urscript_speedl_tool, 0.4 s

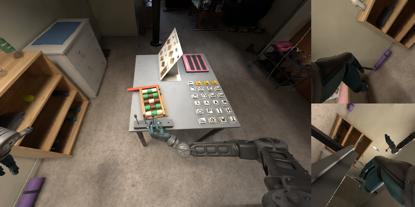R -12 599 248, -29 0 96, -96 -1 -29, 15, tips 15 32 124, 24 62 126, 6 62 125, -10 40 66. L -604 509 -9, 2 87 -49, 100 2 7, 21, tips 15 -21 124, 15 -72 125, 7 -44 74, -10 -41 66. Base. Head -20 57. Camera 694, 0 84 54, 100 0 0

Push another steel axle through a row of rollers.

speedl(in_tool([0.002, 0.000, 0.020, 0.00, 0.00, 0.00]), a=5) # right
rq_move(212) # right
set_thumb([0.000, -0.004, 0.001]) # right
set_index([0.000, 0.000, 0.000]) # right
set_middle([0.000, 0.000, 0.001]) # right
set_ring([0.000, 0.000, 0.000]) # right
speedl(in_tool([0.000, 0.000, 0.000, 0.00, 0.00, 0.00]), a=5) # left
rq_move(199) # left
set_thumb([0.000, 0.000, 0.000]) # left
set_index([0.000, 0.000, 0.000]) # left
set_middle([0.000, 0.000, 0.000]) # left
set_ring([0.000, 0.000, 0.000]) # left
set_base([0.000, 0.000, 0.000])
set_head([0.00, 0.00])
